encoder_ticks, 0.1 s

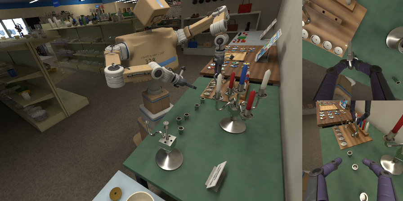R joints 84 25 -92 108 -33 0 169, 361 64 194, 2 81 -58, 100 -2 0, 52, tips 0 -36 146, 0 33 147. L joints 123 35 -119 108 -73 21 -56, 387 279 198, -1 0 -100, 82 -57 -1, 0, tips 0 1 141, 0 -4 146. Torso joints 482. Base. Camera 970 -549 637, -76 39 -53, 52 84 -12
2999,2334,998,3274,1677,2047,3975,52,0,-36,146,0,33,147,3445,2448,690,3272,1219,2287,1410,0,0,1,141,0,-4,146,482,0,0,2048

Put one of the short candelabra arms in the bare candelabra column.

2935,2315,1004,3292,1748,1936,3970,51,0,-35,146,0,32,147,3438,2426,703,3263,1218,2292,1443,0,0,-22,125,0,37,111,482,0,0,2048
